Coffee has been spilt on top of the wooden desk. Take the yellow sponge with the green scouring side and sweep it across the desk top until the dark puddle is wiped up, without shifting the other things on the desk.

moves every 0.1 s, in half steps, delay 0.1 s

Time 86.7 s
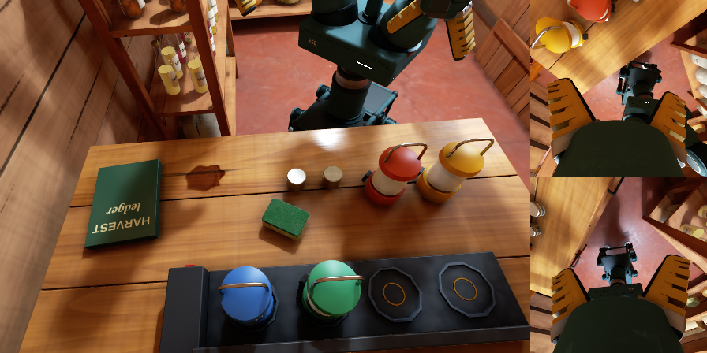C558 R476579407500600500425500566087e504523487 L570581369500600500425500566087e628514428

hold
L498500499
L493500498500502500500
L484500494501504502500
L477500490499504502500
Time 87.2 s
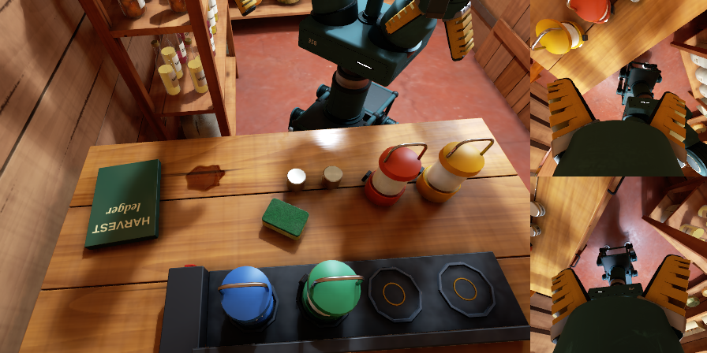C558 R476579407500600500425500566087e504523487 L569581368500600500426500567087e627515427

L469502483499506502500
L462502481497510505500
L453502477498512507500
L450502474498512507500
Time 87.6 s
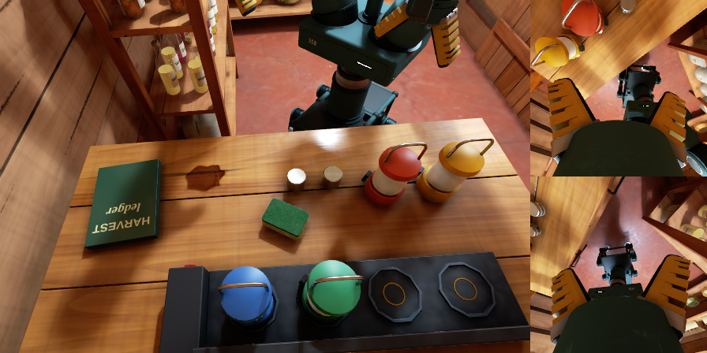C558 R476579407500600500425500566087e504523487 L561582364497600499430498572087e622516422

L444504469498514507500
L441506466496516507500
L438510462496518509500
L438512461496518509500
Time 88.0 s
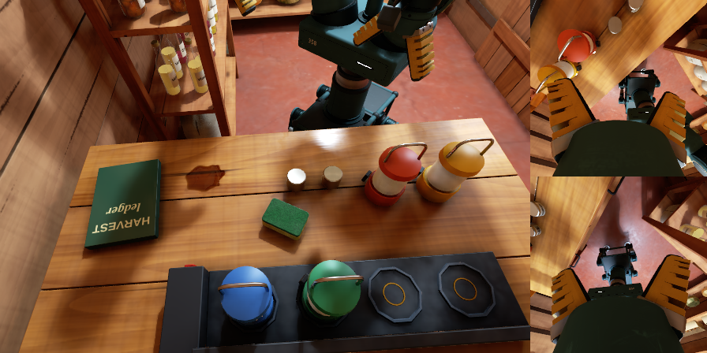C558 R476579407500600500425500566087e504523487 L548583357491600498439497579087e614519414

L435516459496518509500
L435518459496520509500
L439520458497520511500
L442522453495522512500
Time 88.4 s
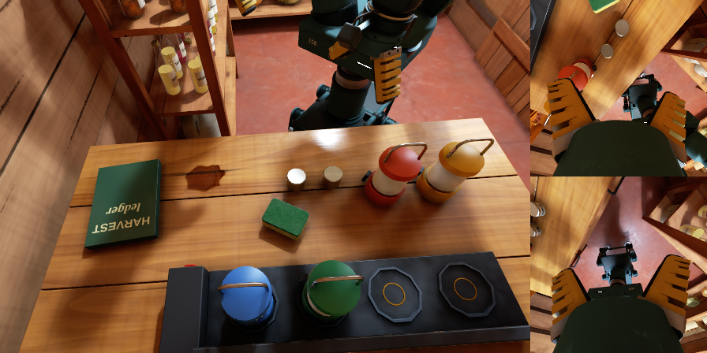C558 R476579407500600500425500566087e504523487 L535586348484599497451494587087e605525405

L446528450495522512500
L448532452495522512500
L452534451495522512500
L456538450495524514500
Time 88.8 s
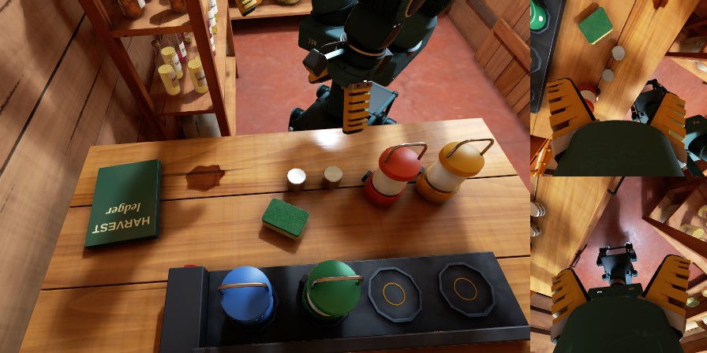C558 R476579407500600500425500566087e504523487 L524593338476597497467494594087e597534396

L461542452495524514500
L463544452495524512500
L465544455495522512500
L468546459495522512500
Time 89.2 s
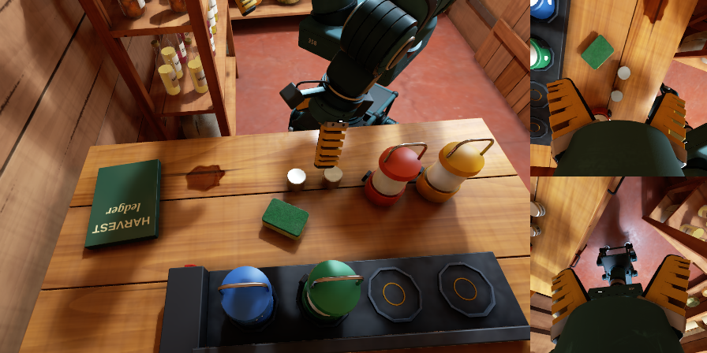C558 R476579407500600500425500566087e504523487 L516602328467595500484495599087e591545388

L473548462495522512500
L476550463495522512500
L479550468497522511500
L482548472497522511500
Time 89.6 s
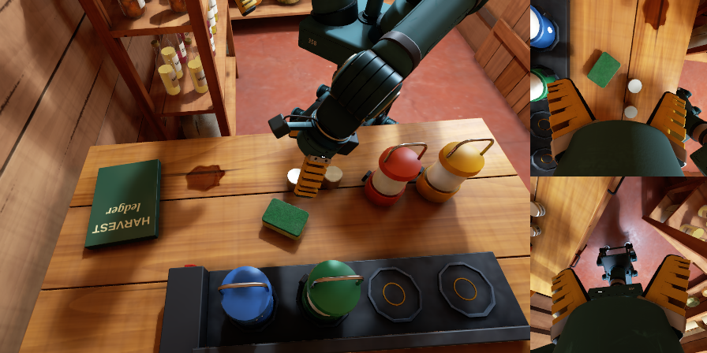C558 R476579407500600500425500566087e504523487 L511612320460592503501497600087e586558381

L488546476497520511500
L492546479496518509500
L493544483496518509500
L496544485496516509500
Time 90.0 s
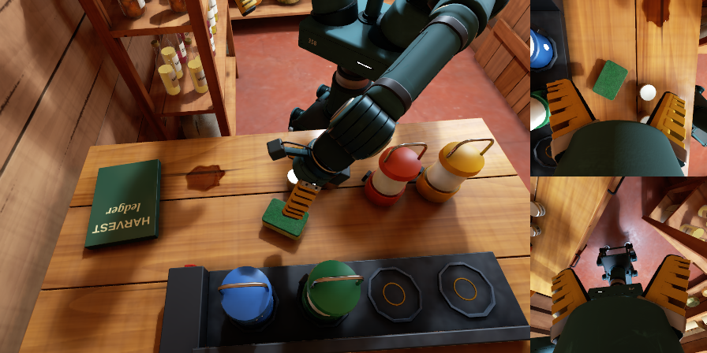C558 R476579407500600500425500566087e504523487 L509622316455589507516500599087e584569377

L496540486496516509500
L499536490496514507500
L500534494498512507500
L499530496497510505500
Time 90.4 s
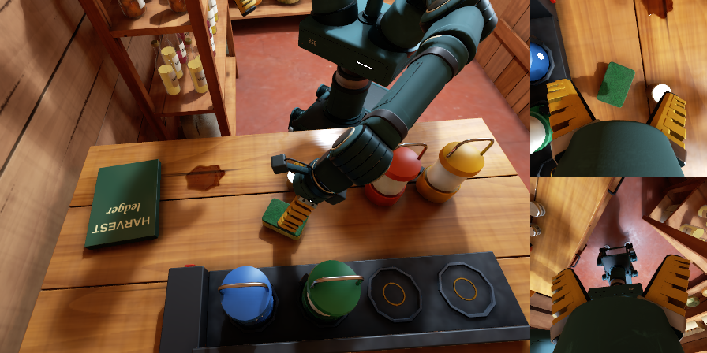C558 R476579407500600500425500566087e504523487 L508630314450586510526503597087e584577374

L501524498497510505500
L501520498499508504500
L501514498501506502500
L500510500
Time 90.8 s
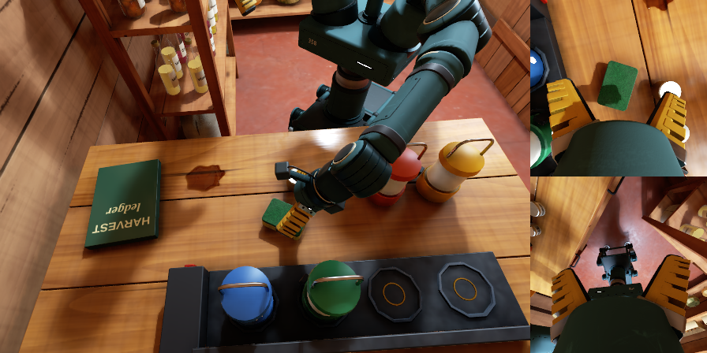C558 R476579407500600500425500566087e504523487 L509634313449585513532505595087e584581373

L499504502498502501500
hold
hold
L500502500
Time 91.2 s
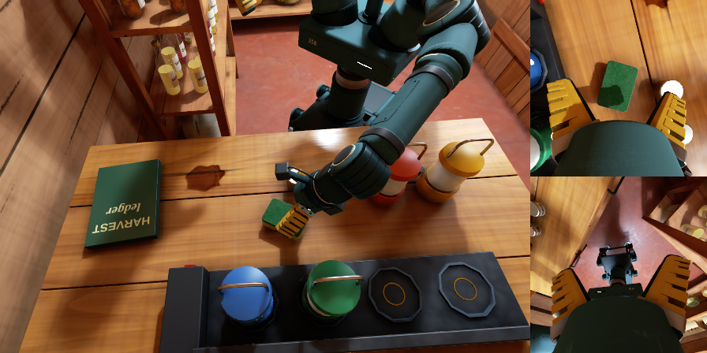C558 R476579407500600500425500566087e504523487 L508635313449585512533506594087e584581373

hold
hold
hold
hold
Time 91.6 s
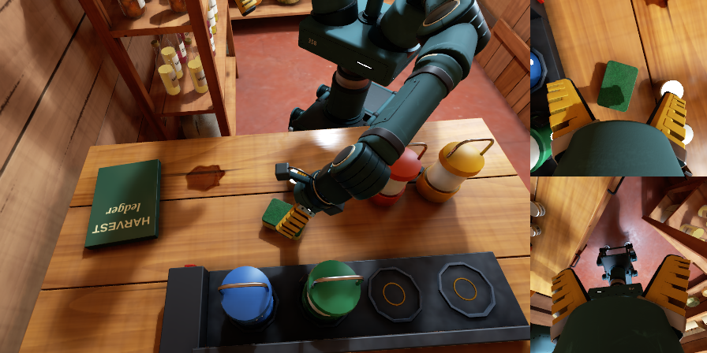C558 R476579407500600500425500566087e504523487 L508635313449585512532506594087e584581373

Le489492505
Le484486508
Le484486508
Le484488508
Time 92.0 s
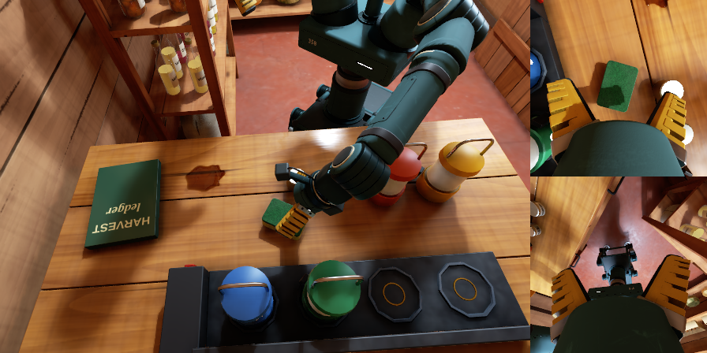C558 R476579407500600500425500566087e504523487 L508635313449585512533506594087e581579375

Le484490508
Le483492507
hold
hold
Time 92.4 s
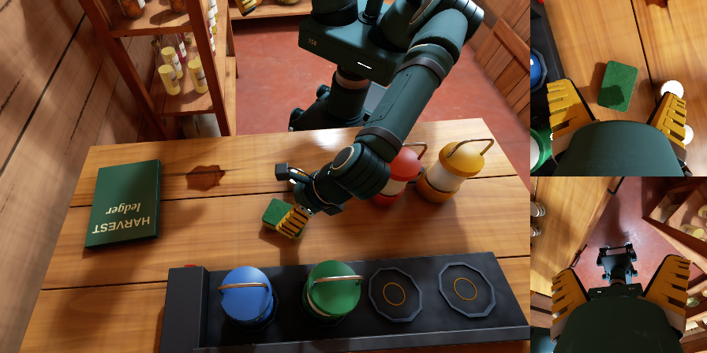C558 R476579407500600500425500566087e504523487 L508635313449585512533506594087e579577376

hold
L500508500
L498518499
L499526496
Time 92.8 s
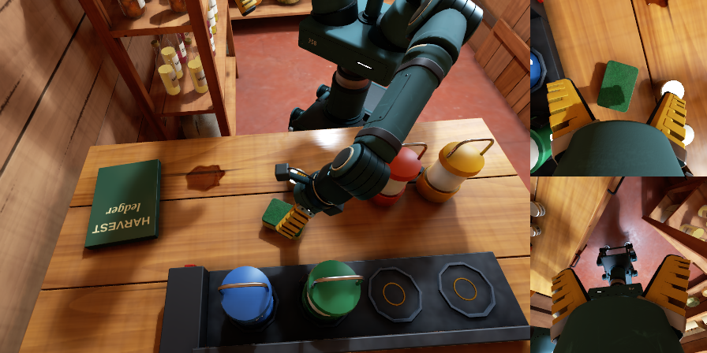C558 R476579407500600500425500566087e504523487 L508637313449585512533506594087e578578376

L501530496
L499532498
L498532499
L499526498
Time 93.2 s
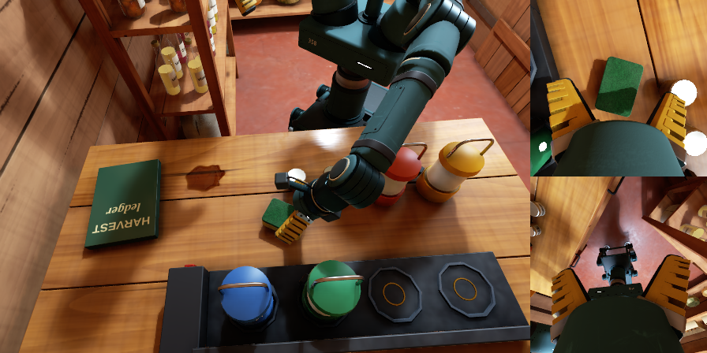C558 R476579407500600500425500566087e504523487 L508643312449585512532506594087e578583375

L502524499
L500512500
hold
hold
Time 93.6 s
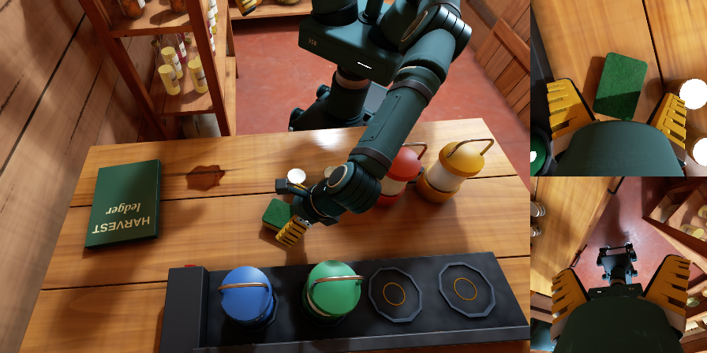C558 R476579407500600500425500566087e504523487 L508646312449585512533506594087e578585375

hold
L498504501501500502500
L494506500501500504500
L490510503502500508500
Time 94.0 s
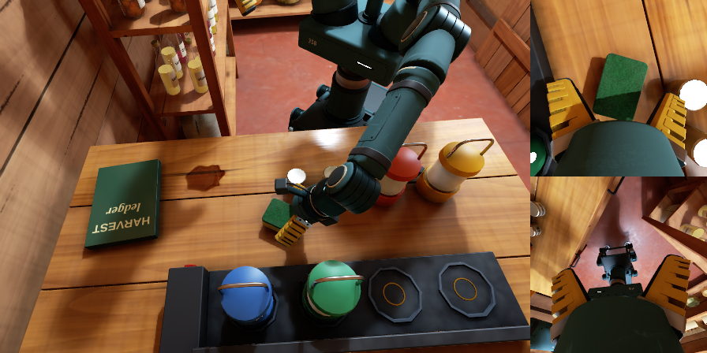C558 R476579407500600500425500566087e504523487 L508647312448584513532506594087e577586375

L488512503504500509500
L486514504504500509500
L486514504504500507500
L488512503504500507500
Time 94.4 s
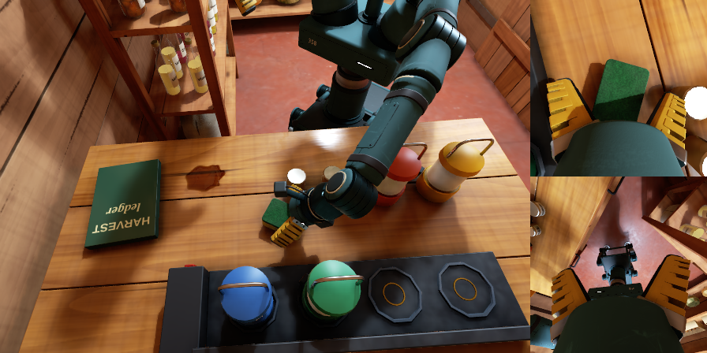C558 R476579407500600500425500566087e504523487 L505650313443580515532505595087e577590374

L492506502503500505500
hold
hold
hold
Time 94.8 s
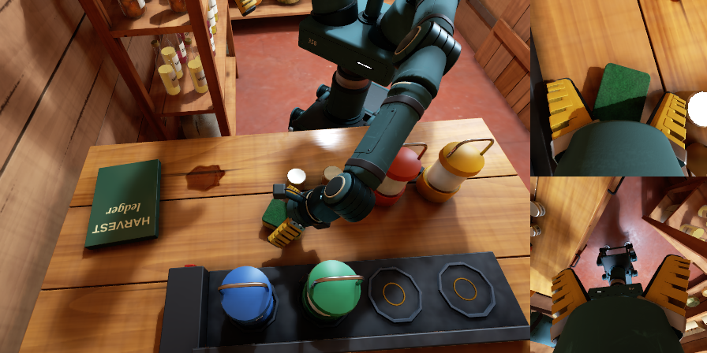C558 R476579407500600500425500566087e504523487 L504650313441579516532505595087e577592374

L500500500500500500492
hold
hold
hold
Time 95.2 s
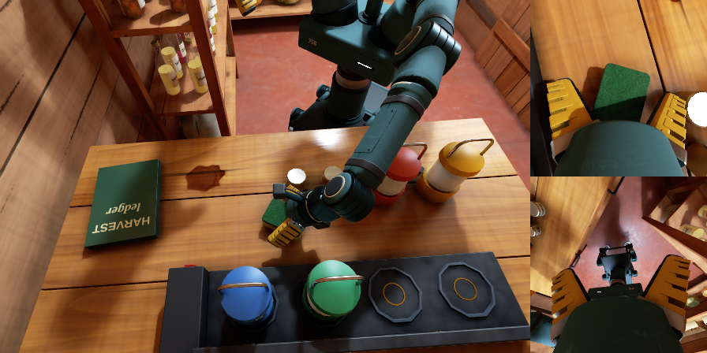C558 R476579407500600500425500566087e504523487 L504650313441579516532505595084e577592374

hold
hold
L500500500500500500490
hold
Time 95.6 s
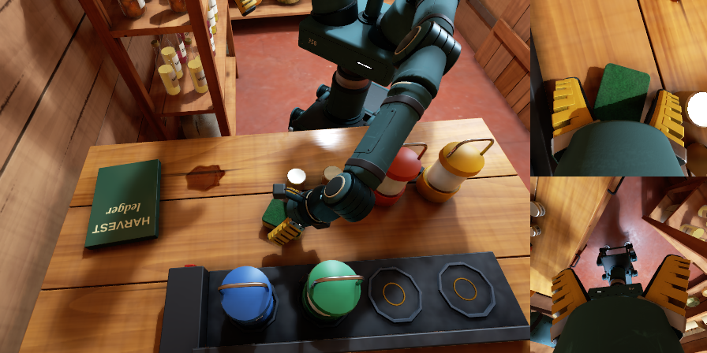C558 R476579407500600500425500566087e504523487 L504650313441579516532505595071e577592374

hold
hold
L500500500500500500491
hold
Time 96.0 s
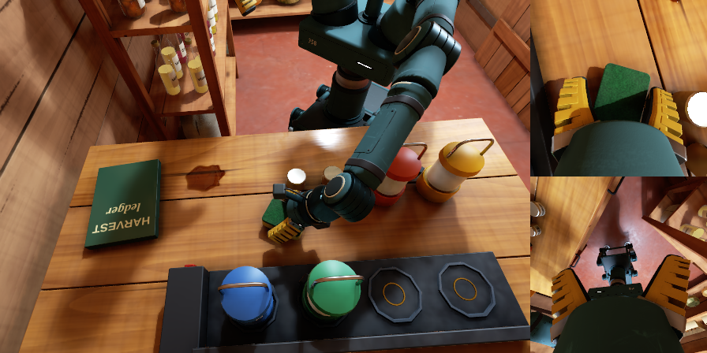C558 R476579407500600500425500566087e504523487 L504650313441579516532505595063e577592374

hold
hold
L500500500500500500492
hold
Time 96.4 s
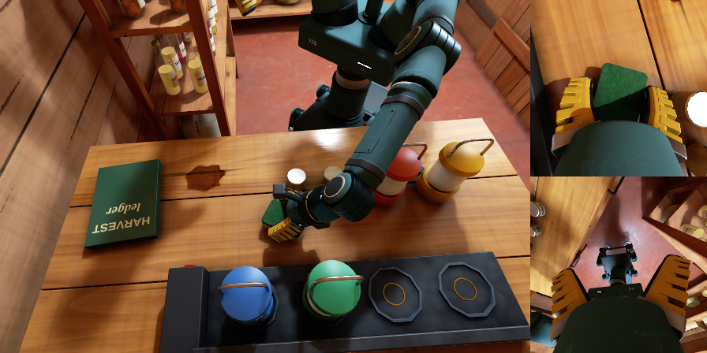C558 R476579407500600500425500566087e504523487 L504650313441579516532505595057e577592374

hold
L500502500
hold
hold
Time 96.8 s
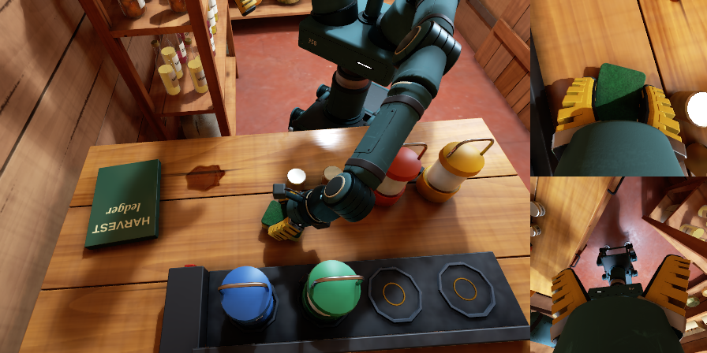C558 R476579407500600500425500566087e504523487 L504650313441579516532505595057e577592374

hold
hold
hold
hold
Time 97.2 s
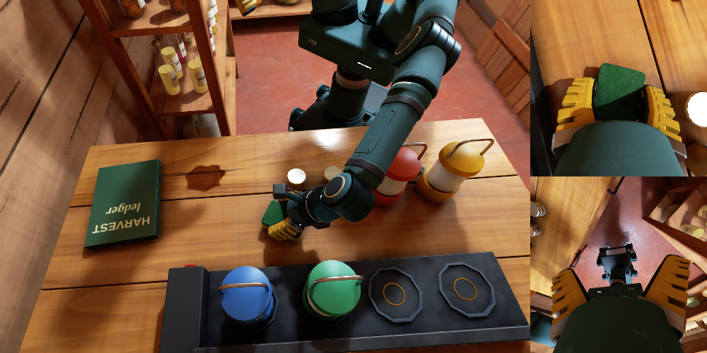C558 R476579407500600500425500566087e504523487 L504650313441579516532505595057e577592374

L500500500500500500490
hold
hold
hold
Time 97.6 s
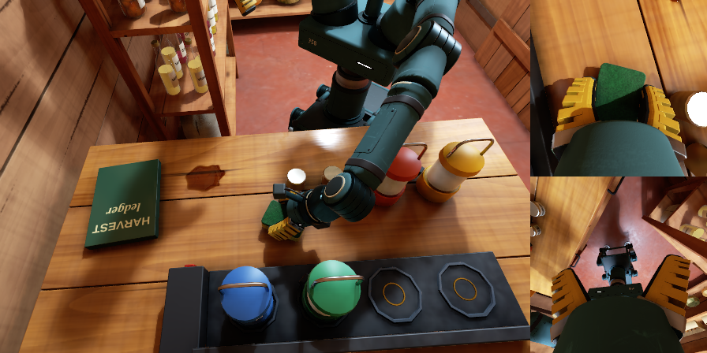C558 R476579407500600500425500566087e504523487 L504650313441579516532505595056e577592374

hold
hold
L500502500500500500490
L500502500500500500490
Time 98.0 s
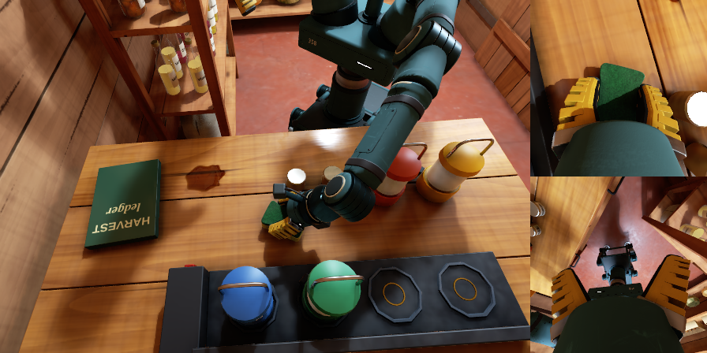C558 R476579407500600500425500566087e504523487 L504650313441579516532505595044e577591374

hold
hold
hold
L500502500500500500509
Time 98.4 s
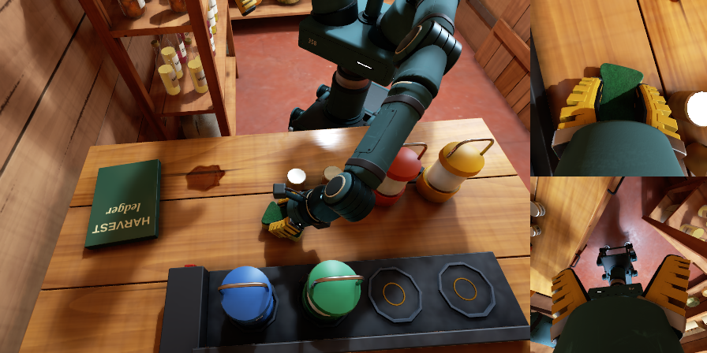C558 R476579407500600500425500566087e504523487 L504650314441579516532505595043e577591374

hold
hold
hold
hold
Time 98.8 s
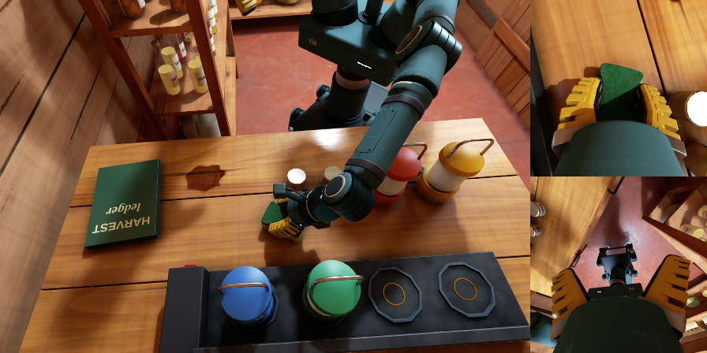C558 R476579407500600500425500566087e504523487 L504650314441579516532505595045e577591374

hold
L498498501
L498494501
L498490501
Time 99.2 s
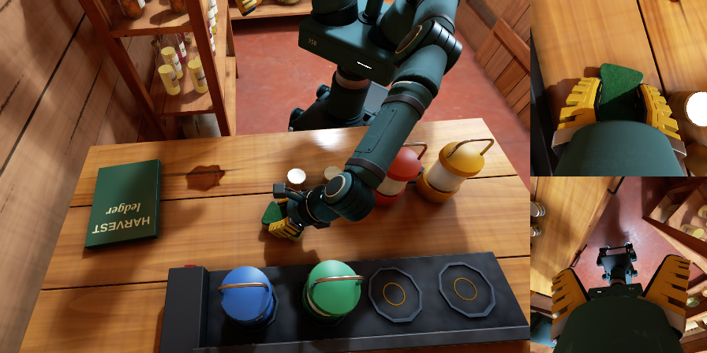C558 R476579407500600500425500566087e504523487 L504650314441579516532505595045e577591374

L498484501
L497476503
L495472505
L491470506500498500500
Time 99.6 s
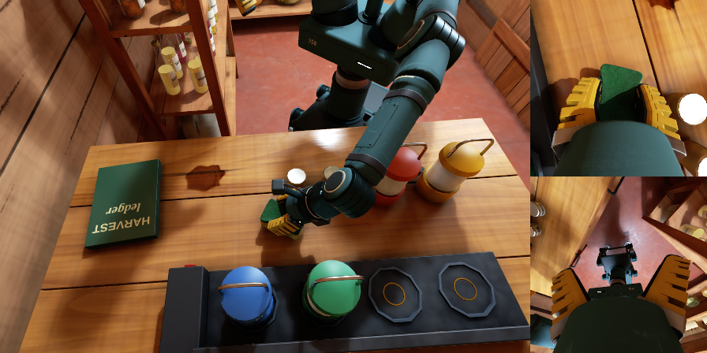C558 R476579407500600500425500566087e504523487 L503645314441579516532505595045e577588375

L487470507500496500500
L484470510500492500500
L479472514500490500500
L474474519500486500500
